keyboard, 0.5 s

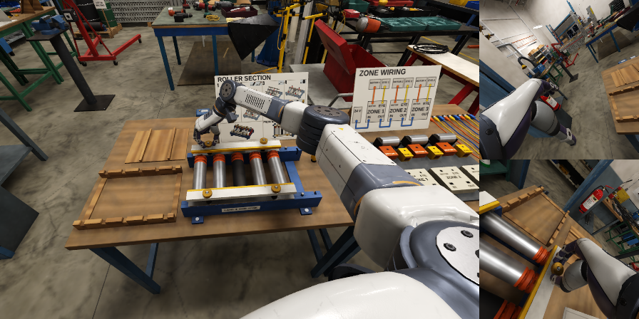R -119 527 588, 0 100 0, -99 0 -12, 23, tips 15 27 124, 24 64 126, 7 67 125, -10 40 62, -21 39 56. L -530 176 88, -19 91 38, 41 42 -81, 96, tips 15 12 123, 21 -106 124, 4 -106 125, -13 -107 122, -28 -104 102. Base. Camera 660, 0 72 69, 100 0 0

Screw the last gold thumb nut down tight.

R> d1 f1 s1 e36 x16 thumb 0 4 -1 index -1 -3 -1 middle -1 -2 -1 ring 0 0 -3 little 0 0 -3
